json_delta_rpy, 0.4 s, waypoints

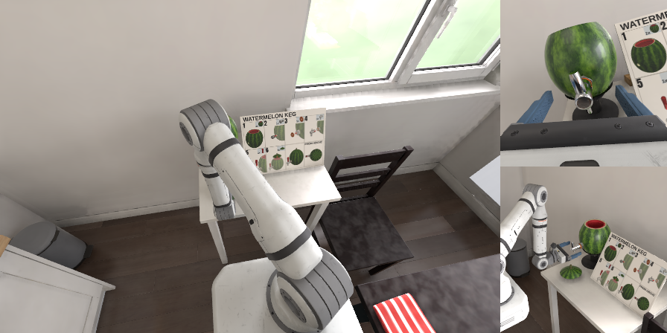R 593 163 166, 100 -1 0, -1 -99 -16, 102. Base. Head -10 50. Camera 0 137 837, 63 -11 -77, -17 -98 0

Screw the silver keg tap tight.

{"arm": {"position": {"x": 0.1, "y": -0.6, "z": -0.3}, "grip": 0.57}}
